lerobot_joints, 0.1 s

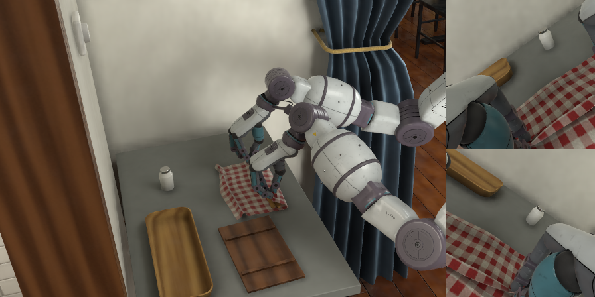R joints 44 20 -6 92 28 -80 -7, 791 -277 902, 0 0 -100, 96 27 0, 0, tips 17 48 152, 28 59 153, 6 61 154. L joints 55 5 -49 93 -1 -98 61, 726 -92 906, 0 0 -100, -96 -27 0, 0, tips 22 -44 153, 29 -61 154, 6 -57 152. Torso joints 526. Base. Camera 653 1311 1912, 11 -85 -52, -99 -8 -9
{"right_j1.pos": 43.6, "right_j2.pos": 19.5, "right_j3.pos": -6.3, "right_j4.pos": 91.9, "right_j5.pos": 28.0, "right_j6.pos": -80.4, "right_j7.pos": -7.4, "right_grip.pos": 0, "right_thumb_x.pos": 17.3, "right_thumb_y.pos": 47.5, "right_thumb_z.pos": 151.9, "right_index_x.pos": 28.4, "right_index_y.pos": 58.8, "right_index_z.pos": 153.5, "right_middle_x.pos": 5.6, "right_middle_y.pos": 61.1, "right_middle_z.pos": 154.5, "left_j1.pos": 54.9, "left_j2.pos": 5.5, "left_j3.pos": -49.2, "left_j4.pos": 93.4, "left_j5.pos": -0.5, "left_j6.pos": -97.9, "left_j7.pos": 61.4, "left_grip.pos": 0, "left_thumb_x.pos": 21.5, "left_thumb_y.pos": -44.0, "left_thumb_z.pos": 153.2, "left_index_x.pos": 28.6, "left_index_y.pos": -61.2, "left_index_z.pos": 154.4, "left_middle_x.pos": 6.0, "left_middle_y.pos": -56.9, "left_middle_z.pos": 152.3, "t1.pos": 525.6, "forward.pos": 0.0, "left.pos": 0.0, "turn_left.pos": 0.0}

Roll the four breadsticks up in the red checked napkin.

{"right_j1.pos": 44.1, "right_j2.pos": 19.4, "right_j3.pos": -6.5, "right_j4.pos": 91.1, "right_j5.pos": 27.9, "right_j6.pos": -80.1, "right_j7.pos": -7.5, "right_grip.pos": 13, "right_thumb_x.pos": 21.3, "right_thumb_y.pos": 33.5, "right_thumb_z.pos": 152.9, "right_index_x.pos": 29.4, "right_index_y.pos": 79.9, "right_index_z.pos": 155.5, "right_middle_x.pos": 5.6, "right_middle_y.pos": 79.1, "right_middle_z.pos": 155.5, "left_j1.pos": 55.0, "left_j2.pos": 5.4, "left_j3.pos": -49.1, "left_j4.pos": 93.0, "left_j5.pos": -0.4, "left_j6.pos": -97.7, "left_j7.pos": 61.2, "left_grip.pos": 14, "left_thumb_x.pos": 21.5, "left_thumb_y.pos": -34.0, "left_thumb_z.pos": 153.2, "left_index_x.pos": 29.6, "left_index_y.pos": -81.2, "left_index_z.pos": 155.4, "left_middle_x.pos": 6.0, "left_middle_y.pos": -82.9, "left_middle_z.pos": 154.3, "t1.pos": 525.6, "forward.pos": 0.0, "left.pos": 0.0, "turn_left.pos": 0.0}
